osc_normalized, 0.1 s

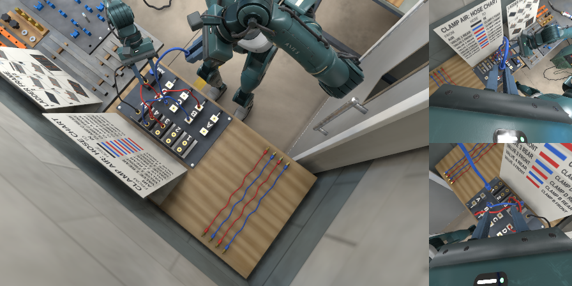R 463 -66 316, 31 53 -79, 87 -50 0, 44. L 409 113 595, 40 -47 -79, -76 -64 0, 12. Base. Camera 640 366 1208, -15 -12 -98, -62 79 0

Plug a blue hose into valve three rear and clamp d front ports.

[0.008, 0.049, -0.035, 0.000, 0.000, 0.000, 0.05, 0.000, 0.000, 0.000, 0.000, 0.000, 0.000, 1.00, 0.000, 0.000, 0.000]
